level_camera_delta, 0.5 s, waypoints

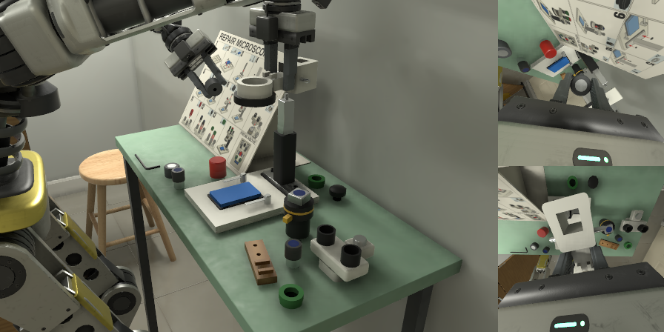R 53 226 795, 0 100 -1, 68 0 -73, 32. L -82 295 998, 56 60 -57, 76 -65 7, 35. Base. Camera 484, 0 44 90, 100 1 0

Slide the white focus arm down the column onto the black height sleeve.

R470506532500528500490 L532482455470486500490 B500500500
